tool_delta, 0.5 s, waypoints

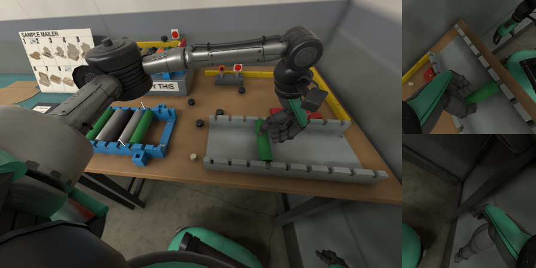R 326 644 -61, 0 100 0, 40 0 92, 96, tips 15 -12 123, 21 106 124, 4 106 125, -13 107 122, -28 104 102. L 170 332 254, -42 90 5, -90 -43 11, 34, tips 15 -22 125, 21 -71 126, 4 -71 126, -12 -72 122, -28 -74 109. Base. Head 24 42. Camera 1247, -5 78 63, 100 7 0

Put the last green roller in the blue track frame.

R500500500t500500500i500500500m500500500r500500500 L500501518501500500501t500500500i500500500m500499500r500500500l500500500 B500500500 E499500
